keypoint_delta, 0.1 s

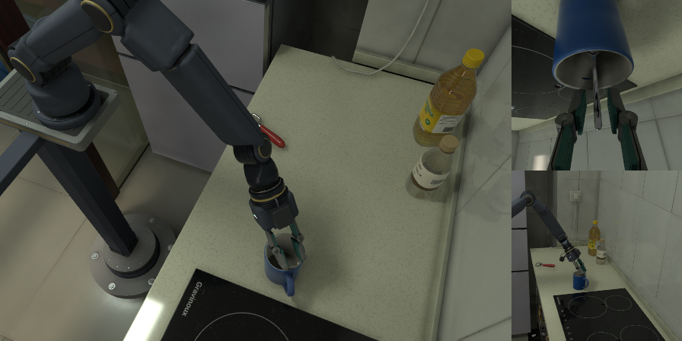R 71 735 278, 32 79 -52, 89 -6 46, 25. Camera 1656, 1 84 54, 100 -1 0

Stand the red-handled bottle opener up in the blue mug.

R496478508499500500499500499
